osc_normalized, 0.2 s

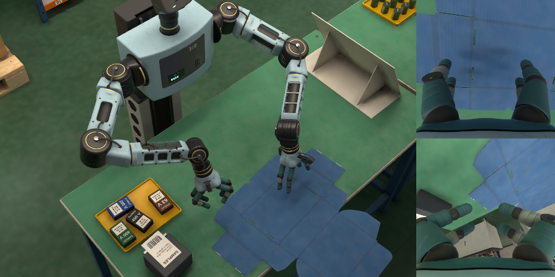R 512 -199 952, 43 0 -90, 45 87 21, 37, tips 19 -27 111, 19 27 111, -19 27 111, -19 -27 111. L 578 118 868, 29 -2 -96, 18 -98 8, 112, tips 19 67 131, 19 -66 131, -19 -66 131, -19 66 131. Base. Camera 1193 -799 2500, -46 39 -80, 66 76 -1

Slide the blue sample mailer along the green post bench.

[0.000, 0.000, 0.000, 0.000, 0.000, 0.000, 0.33, 0.000, 0.000, 0.000, 0.000, 0.000, 0.000, 0.000, 0.000, 0.000, 0.000, 0.000, 0.000, 0.059, -0.146, 0.051, 0.078, -0.102, -0.068, -1.00, 0.000, 0.000, 0.000, 0.000, 0.000, 0.000, 0.000, 0.000, 0.000, 0.000, 0.000, 0.000, 0.000, 0.000, 0.000]
